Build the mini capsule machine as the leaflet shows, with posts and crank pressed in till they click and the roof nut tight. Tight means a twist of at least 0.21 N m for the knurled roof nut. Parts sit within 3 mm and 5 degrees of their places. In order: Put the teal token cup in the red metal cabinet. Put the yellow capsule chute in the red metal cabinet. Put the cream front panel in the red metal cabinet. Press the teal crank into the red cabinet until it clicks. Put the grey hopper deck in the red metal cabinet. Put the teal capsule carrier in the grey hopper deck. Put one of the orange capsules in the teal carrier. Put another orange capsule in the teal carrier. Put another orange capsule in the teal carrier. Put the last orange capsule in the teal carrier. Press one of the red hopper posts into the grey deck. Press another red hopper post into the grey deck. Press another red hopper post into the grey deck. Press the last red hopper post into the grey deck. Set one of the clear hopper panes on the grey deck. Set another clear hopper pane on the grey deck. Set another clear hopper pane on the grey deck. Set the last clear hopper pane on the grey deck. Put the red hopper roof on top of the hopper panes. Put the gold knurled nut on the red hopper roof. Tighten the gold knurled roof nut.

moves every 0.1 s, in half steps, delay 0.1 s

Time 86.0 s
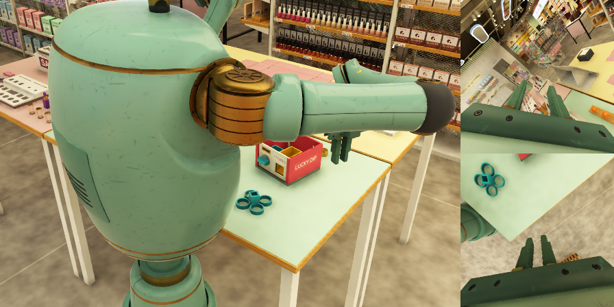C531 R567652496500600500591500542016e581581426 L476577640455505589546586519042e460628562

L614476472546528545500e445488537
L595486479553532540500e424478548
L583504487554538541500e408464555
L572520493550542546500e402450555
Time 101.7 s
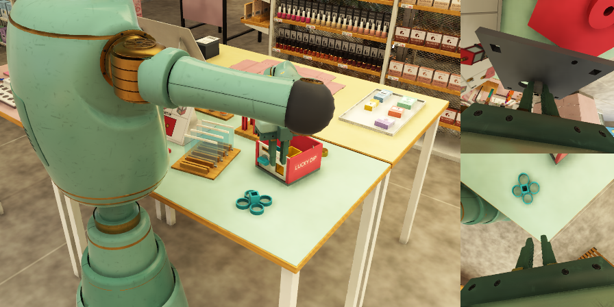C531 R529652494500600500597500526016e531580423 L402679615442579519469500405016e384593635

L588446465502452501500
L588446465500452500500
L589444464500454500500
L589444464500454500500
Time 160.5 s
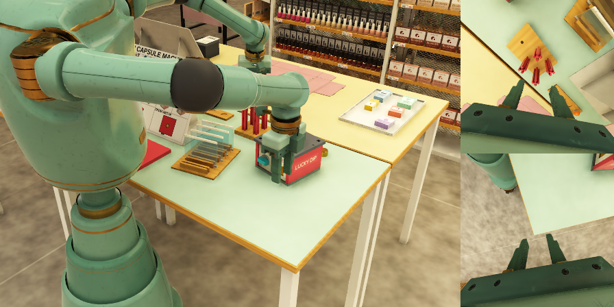C531 R530652478500600500565500576037e485571428 L520663633500599516400500501051e457579647

L428520580507462501500
L426524576507464501500
L423528571509464502500
L420532568509464502500
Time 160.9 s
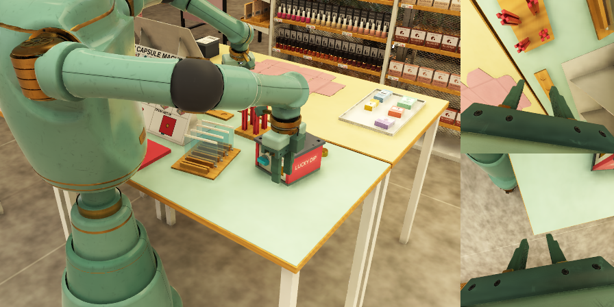C531 R530652478500600500565500576037e485571428 L504668651494598520404500473051e445580652

L421532567506466502500
L421530567506466505500
L421530567506466505500
L421530567507464504500
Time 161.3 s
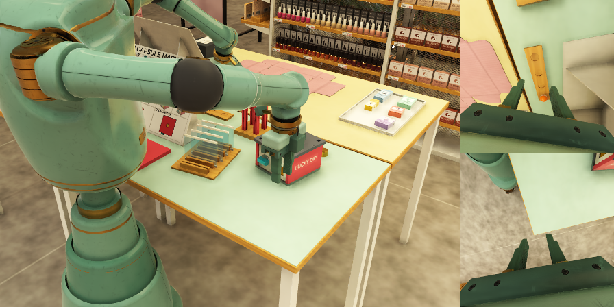C531 R530652478500600500565500576037e485571428 L487675666486596523414500448051e435580655

L418530567506464502500
L421530564505466504500
L429534561505470504500
L443536551505476504500
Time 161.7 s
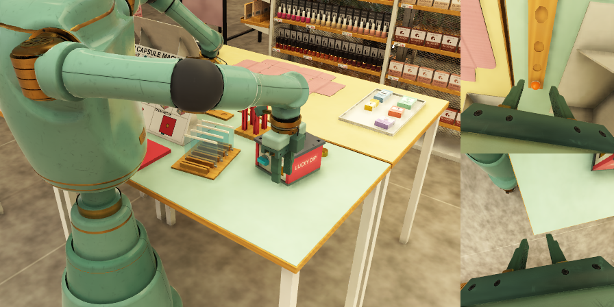C531 R530652478500600500565500576037e485571428 L470682680477595522431500427051e430581656

L464530532
L484522513502496501500
L493512505
L496506502
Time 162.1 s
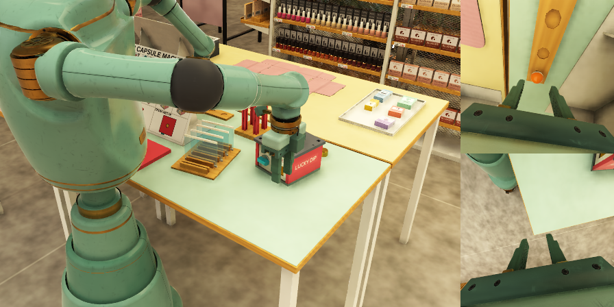C531 R530652478500600500565500576037e485571428 L461689688472594521440500420051e433583655

hold
hold
hold
hold
L496512502
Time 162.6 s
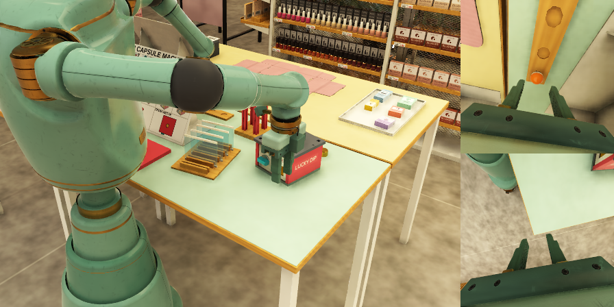C531 R530652478500600500565500576037e485571428 L461690688472594521440500420051e434583655

L492524506
L489534509
L488538511
L489532509
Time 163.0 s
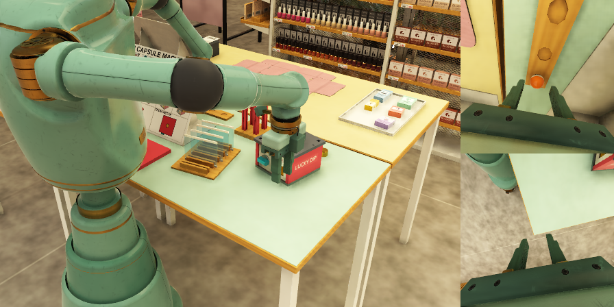C531 R530652478500600500565500576037e485571428 L459696690472594521440500420051e437586654

L492524506
hold
L497502500
hold
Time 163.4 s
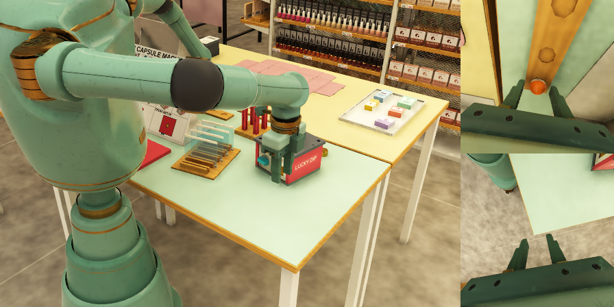C531 R530652478500600500565500576037e485571428 L458700691472594521440500420051e440589653

L498500499500500500494
hold
L500500500498500499494
hold
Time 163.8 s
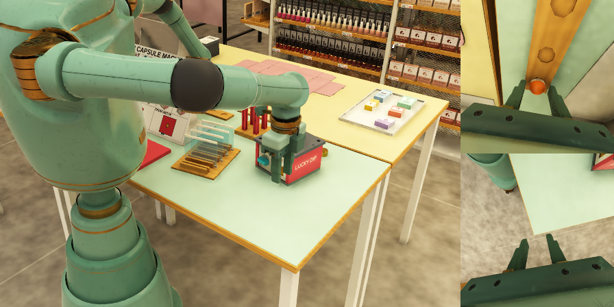C531 R530652478500600500565500576037e485571428 L458700691472594521440500420038e440589653

L500498500500500500494
hold
L500498500500500500494
hold
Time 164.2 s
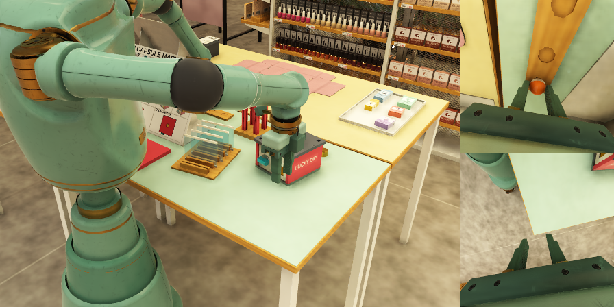C531 R530652478500600500565500576037e485571428 L458700691473594520440500420030e440589653

L498498499500500500494
L498488499
L500478500500500500494
L499472502
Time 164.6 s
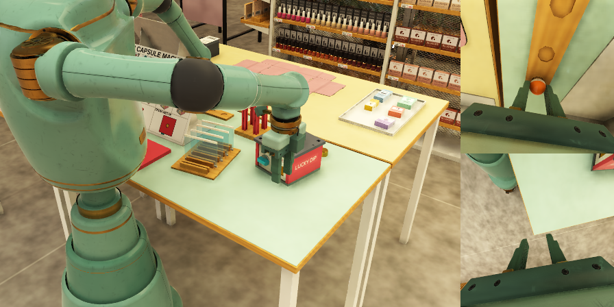C531 R530652478500600500565500576037e485571428 L458698691473594520440500420030e439589653

L498472499
L498482499
hold
hold
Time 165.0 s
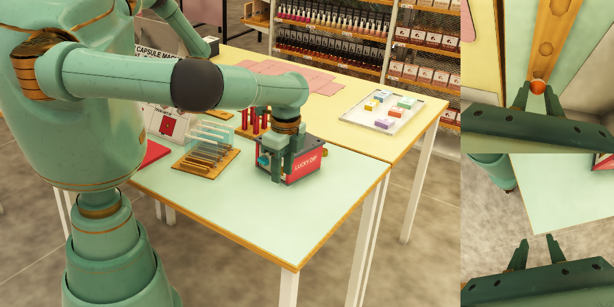C531 R530652478500600500565500576037e485571428 L458694691473594520440500420030e435585654

hold
L505494497500506500500
L518486489501514498500
L541478474500530500500
L564470460500548500500
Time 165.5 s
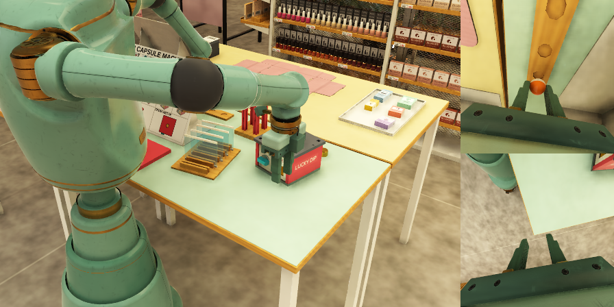C531 R530652478500600500565500576037e485571428 L459693690474594522436500423030e434584655

L577466450500558500500
L584464446500562500500
L587464445500564500500
L587464445500564500500
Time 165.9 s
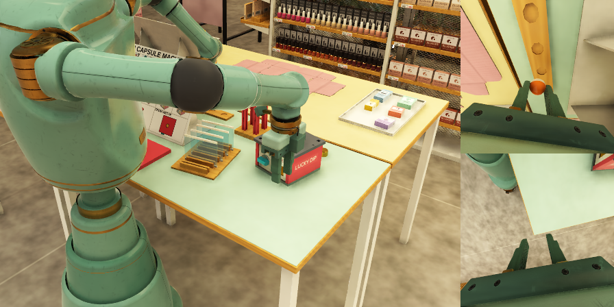C531 R530652478500600500565500576037e485571428 L475685679485594530411500455030e433582655

L586464443500566500500
L586464443500566500500
L586462443500564500500
L586462443500564500500
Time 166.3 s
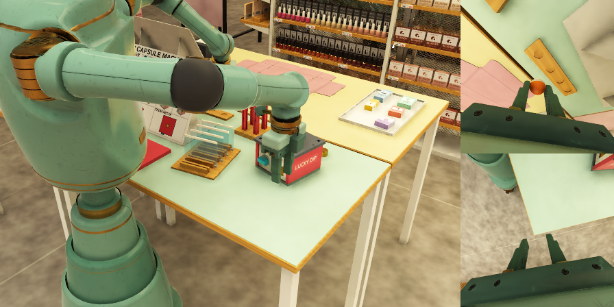C531 R530652478500600500565500576037e485571428 L494678667501594534400500503030e437582655

L582466439498564499500
L576470436498564499500
L570472431500564500500
L562476424500564500500
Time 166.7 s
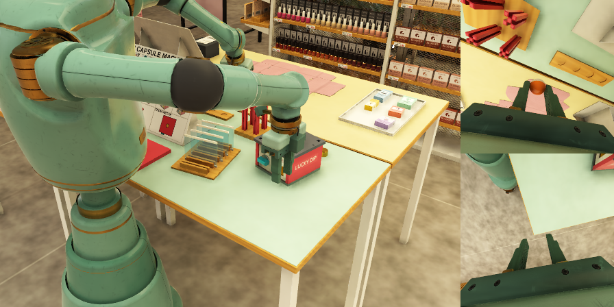C531 R530652478500600500565500576037e485571428 L512670654517594529413500550030e442582653

L555480418498564499500e529496491
L546484413498564499500e530494489
L539488409500564500500
L530492404500566500500
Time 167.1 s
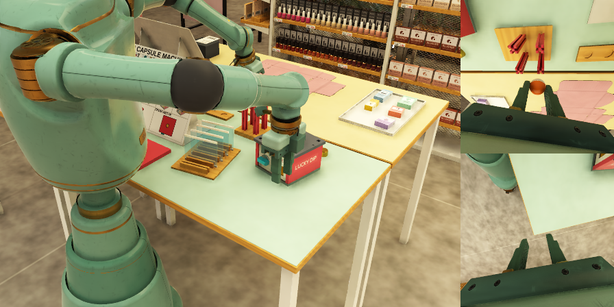C531 R530652478500600500565500576037e485572428 L525666637529594518447500585030e449582651

L527496402498564499500
L528496400498564499500
L527496399500566500500
L525494397500566500500
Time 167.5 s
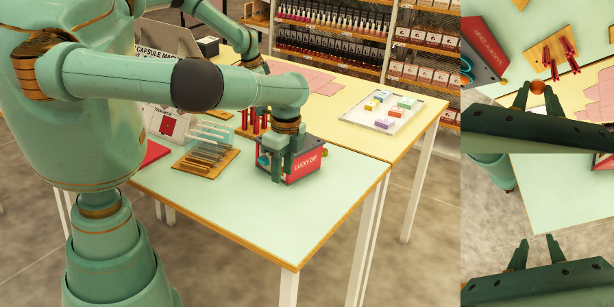C531 R530652478500600500565500576037e485571428 L531665615534594502493500600030e456583647

L525494400500564500500e547502470
L524494402498564499500e551500465
L524494402498566499500
L520498404500564500500
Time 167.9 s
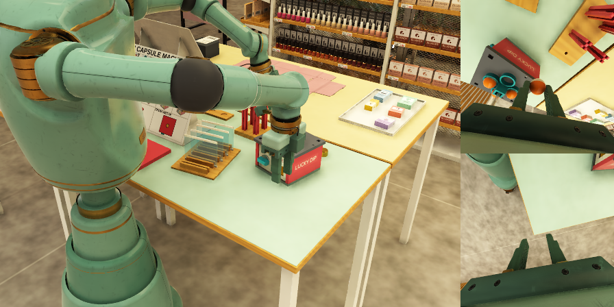C531 R530652478500600500565500576037e485571428 L537664594531594486541500591030e467584641

L517506417500554500500
L512514437500542500500
L507520464500524500500
L503518487498508499500
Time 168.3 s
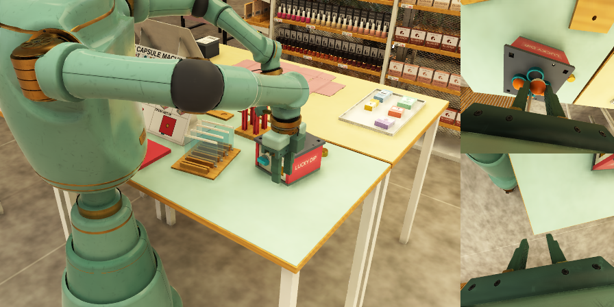C531 R530652478500600500565500576037e485571428 L541665576522594475574500567030e476587632

L500514497
L499508502
hold
hold
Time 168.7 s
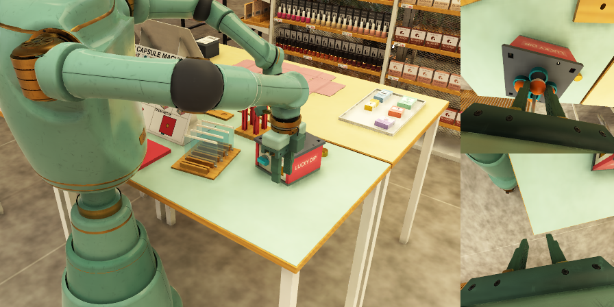C531 R530652478500600500565500576037e485571428 L542669574522594473577500564030e477589630

hold
L500506500
L498512499
L498514499
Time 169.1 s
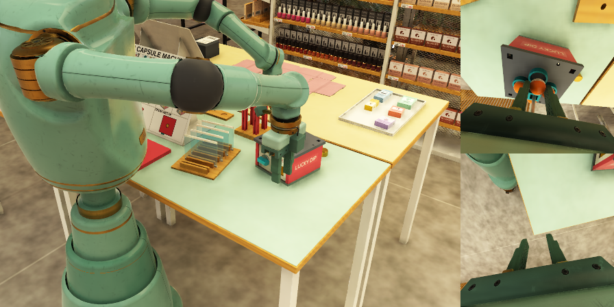C531 R530652478500600500565500576037e485571428 L542670574522594473577500564030e478589630

L497514500
L499514502
L500512500501500498514
L498506499500500500504
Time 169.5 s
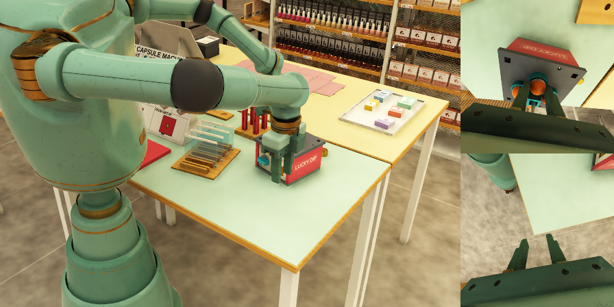C531 R530652478500600500565500576037e485572428 L542673574522594473577500564030e478591629

hold
L499502502
hold
hold
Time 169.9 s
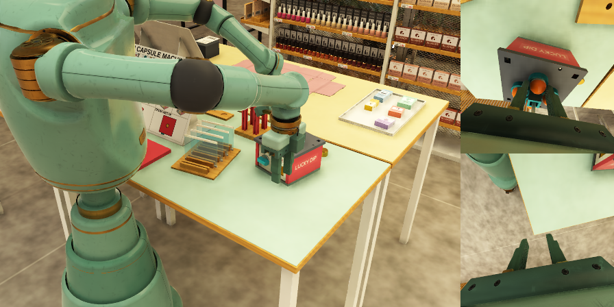C531 R530652478500600500565500576037e485572428 L542673574522594473577500564034e478591629

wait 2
L495486506
L492470512
L487458521503498500500
L481458531505498504500
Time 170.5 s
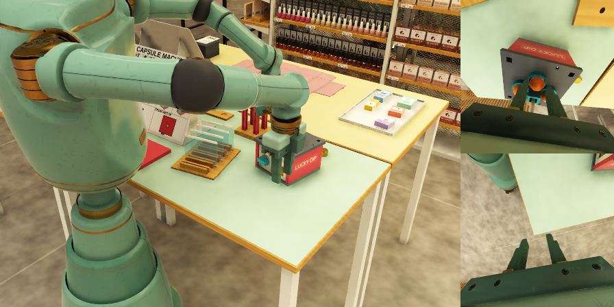C531 R530652478500600500565500576037e485572428 L541669576522594474577500564034e477590631

L472474560509494508500
L465492586515490513500
L464502603517486517500e470478529
L463504608517486517500
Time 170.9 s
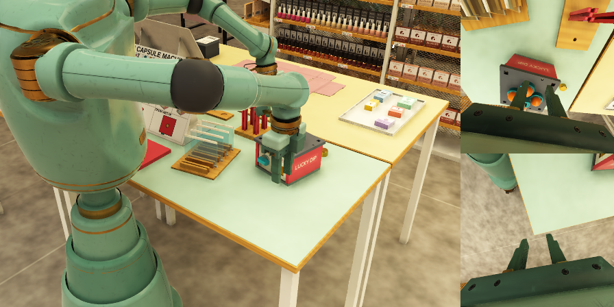C531 R530652478500600500565500576037e485572428 L534665590517597483573500569034e471585637

L461506606517486517500
L461508604517486520500
L467514590514488517500
L473522572512490513500
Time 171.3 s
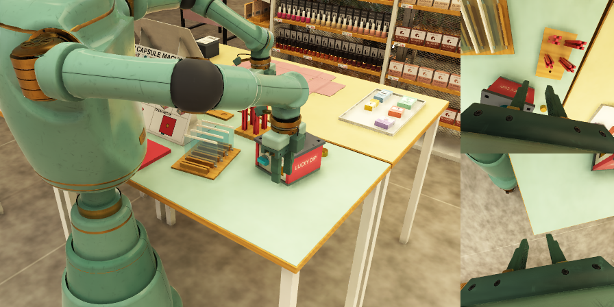C531 R530652478500600500565500576037e485571428 L526666613505600496565500576034e464582643

L483524541
L493522515503498503500
L499514502502500501500
L500508500
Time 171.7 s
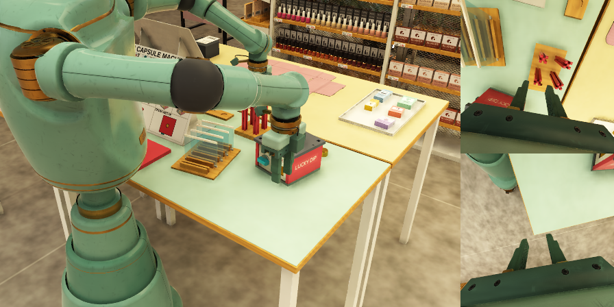C531 R530652478500600500565500576037e485571428 L523671620500600500562500578034e463584644

hold
hold
hold
L500512500
L500526500
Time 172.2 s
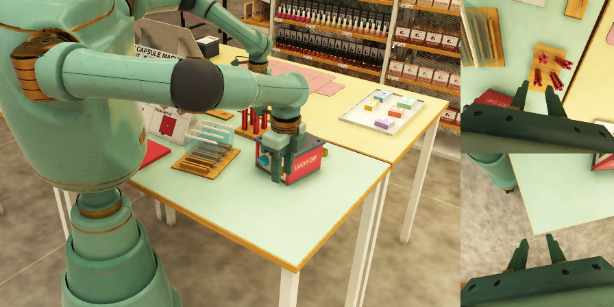C531 R530652478500600500565500576037e485571428 L523672620500600500563500578034e463584643

L500538500
L500544500
L500538500
L499526502
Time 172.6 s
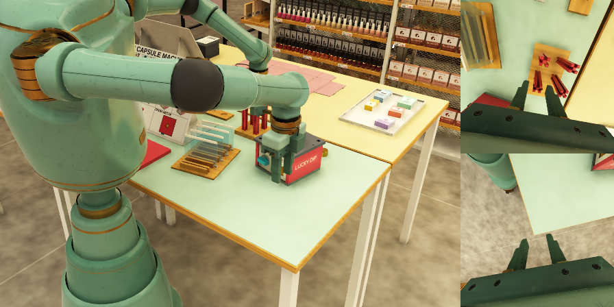C531 R530652478500600500565500576037e485571428 L524680620500600500563500578034e465588641

L499512502
hold
hold
L498498499500500500466
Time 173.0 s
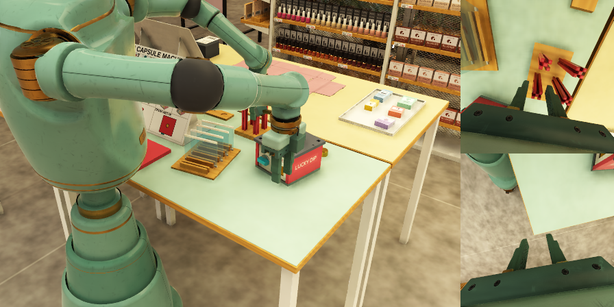C531 R530652478500600500565500576037e485571428 L523684621500600500563500578034e466590640

hold
hold
hold
hold
L500492500
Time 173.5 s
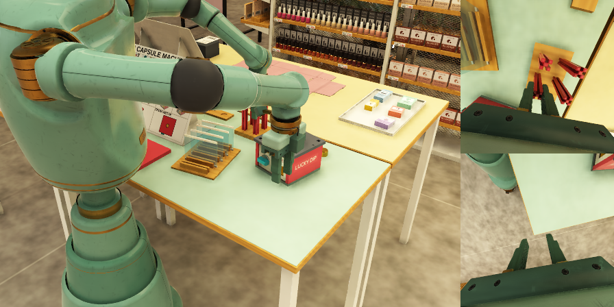C531 R530652478500600500565500576037e485571428 L523684620500600500563500578015e466589640

L500484500e500486503
L500472500
L500464500
L498468499
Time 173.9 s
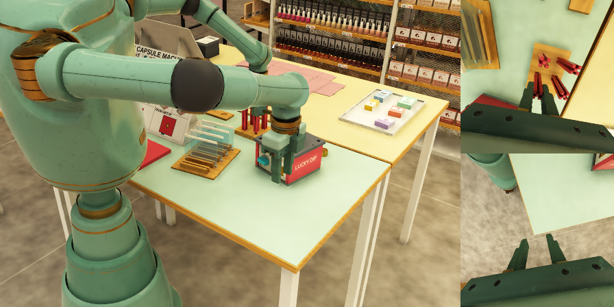C531 R530652478500600500565500576037e485572428 L524679621500600500563500578015e466587641

L500478500
L500490500
hold
hold
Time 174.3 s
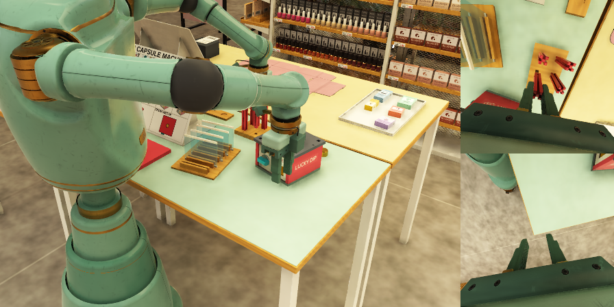C531 R530652478500600500565500576037e485572428 L524675620500600500563500578015e464585642

L504490493
L513478482500504500500
L530460462500508500500
L544446446500510500500
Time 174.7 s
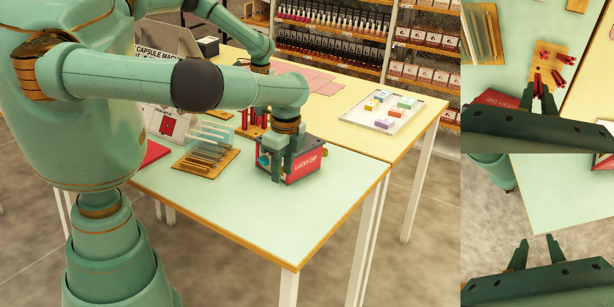C531 R530652478500600500565500576037e485572428 L526672618500600500564500577015e465584642

L555436434500512500500
L557436428500514500500
L560440427500514500500
L560448430500512500500
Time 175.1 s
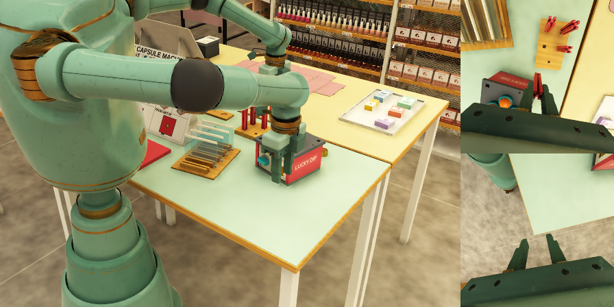C531 R530652478500600500565500576037e485571428 L538659603500600500571500570015e475581634

L551464438500510500500
L538484453501510498500
L519504474
L507516492e509502487
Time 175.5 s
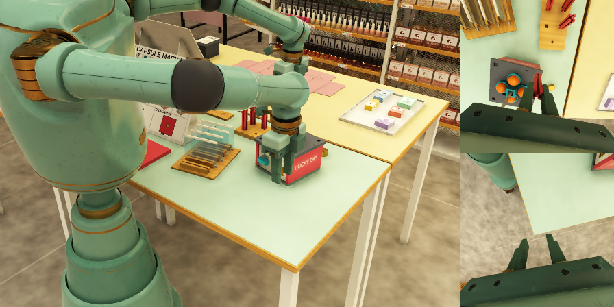C531 R530652478500600500565500576037e485571428 L548653591500600500576500565015e485579623

L501514498
hold
L498502499
hold
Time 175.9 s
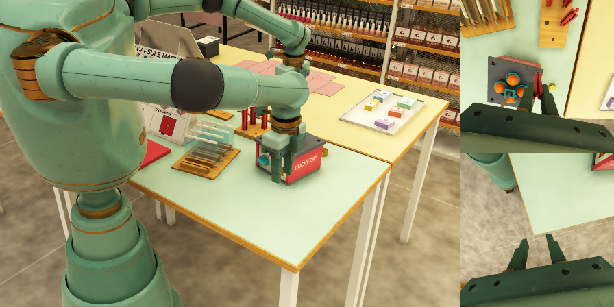C531 R530652478500600500565500576037e485571428 L548656591500600500576500565015e486580621

hold
hold
L500506500500502500500
L501514498
L501516498498502499500
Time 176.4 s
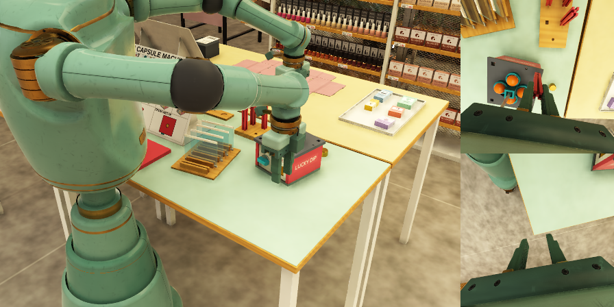C531 R530652478500600500565500576037e485571428 L548657591500600500577500564015e486580621

L498516499
L497516500
L499514502
L499508502
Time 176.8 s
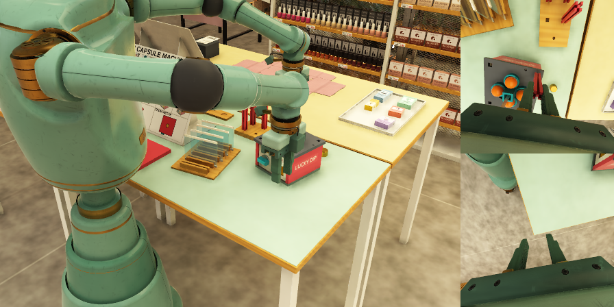C531 R530652478500600500565500576037e485571428 L549660591500600500577500564015e486582620

hold
hold
L497506500500500500518
hold
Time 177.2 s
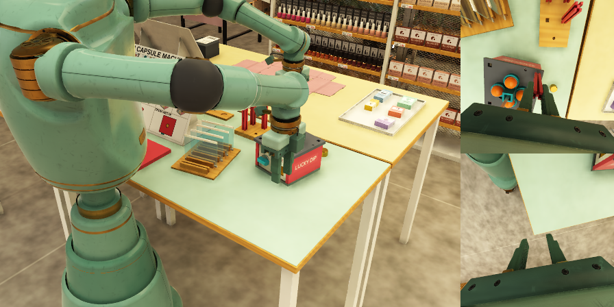C531 R530652478500600500565500576037e485571428 L549660591500600500577500564016e486583620

L500504500
hold
L500494500
L500480500
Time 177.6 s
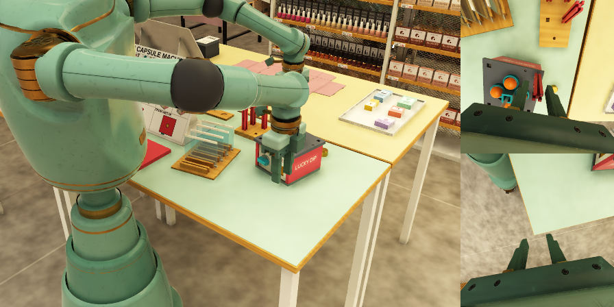C531 R530652478500600500565500576037e485572428 L548661591500600500577500563033e486583620

L499464502
L497448500
L494442500500496500500
L486458507496484499500
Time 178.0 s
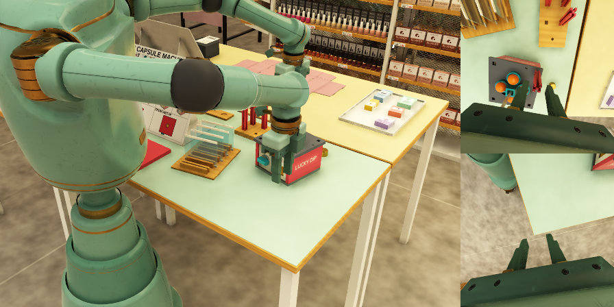C531 R530652478500600500565500576037e485571428 L548653591501600500577500564033e485580621

L477482517494470495500
L465506528492454493500
L457520534491442489500
L452526538490436487500
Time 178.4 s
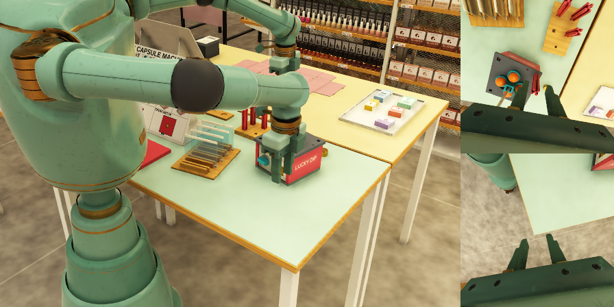C531 R530652478500600500565500576037e485572428 L543650595506600496557500582033e480576629

L452526538493436486500e440498554
L452526540496436486500e445498545
L452526540497436485500
L451526542497436485500
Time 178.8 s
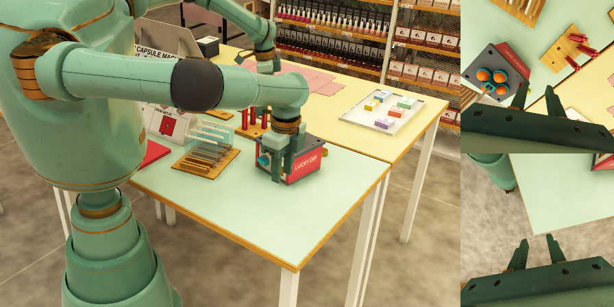C531 R530652478500600500565500576037e485571428 L532656604519598498512500599033e467577641

L451524545500436484500
L451524545503436484500
L451524545505434485500
L451526545506434487500
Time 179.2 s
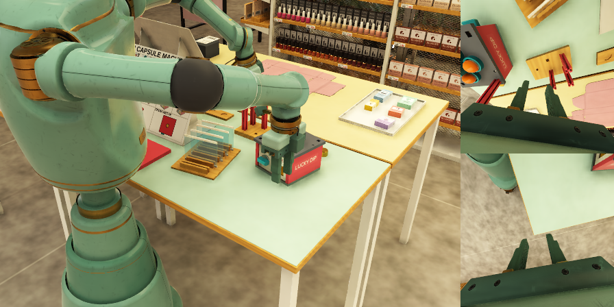C531 R530652478500600500565500576037e485571428 L522662613529595511465500594033e456579648

L451526545508436488500
L456530542509444489500
L466532537508454491500
L483530525504472495500
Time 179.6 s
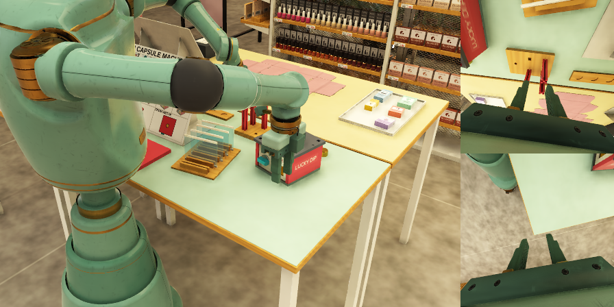C531 R530652478500600500565500576037e485571428 L512668622528592529428500569033e451581650

L495524515
L502514507502498501500
L500508503
hold
